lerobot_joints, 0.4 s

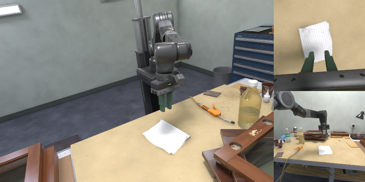R joints 22 67 27 -4 81 -30, 727 -360 961, 5 -10 -99, 15 -98 11, 26. Torso joints 460. Camera 1288 -685 1356, -85 32 -42, 41 90 -15
{"j1.pos": 22.2, "j2.pos": 66.8, "j3.pos": 27.4, "j4.pos": -4.3, "j5.pos": 80.8, "j6.pos": -30.5, "grip.pos": 23, "t1.pos": 459.7}

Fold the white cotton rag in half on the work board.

{"j1.pos": 20.8, "j2.pos": 61.5, "j3.pos": 30.0, "j4.pos": -6.1, "j5.pos": 87.1, "j6.pos": -30.0, "grip.pos": 23, "t1.pos": 459.6}
